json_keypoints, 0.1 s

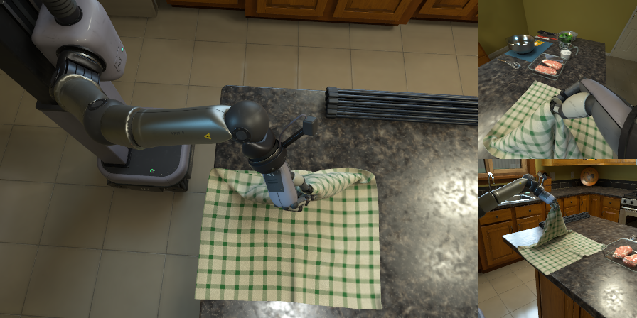R 640 -432 1155, 66 13 -74, 0 -99 -17, 0, tips 14 37 104, 18 43 106, 3 44 107, -10 39 102. Camera 519 -581 1767, -2 32 -95, 100 7 0
{"arm": {"points": [561.4, -447.4, 1244.6, 640.1, -422.0, 1157.1, 640.1, -441.7, 1153.7], "thumb": [14.1, 36.6, 104.2], "index": [17.7, 43.0, 105.8], "middle": [3.4, 44.4, 106.7], "ring": [-10.3, 38.6, 101.8]}}

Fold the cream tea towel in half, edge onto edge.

{"arm": {"points": [557.1, -493.3, 1211.7, 638.7, -454.4, 1132.1, 638.7, -473.3, 1125.5], "thumb": [19.8, 75.2, 77.5], "index": [14.7, 16.5, 90.4], "middle": [4.4, 29.1, 98.0], "ring": [-10.3, 39.3, 101.7]}}
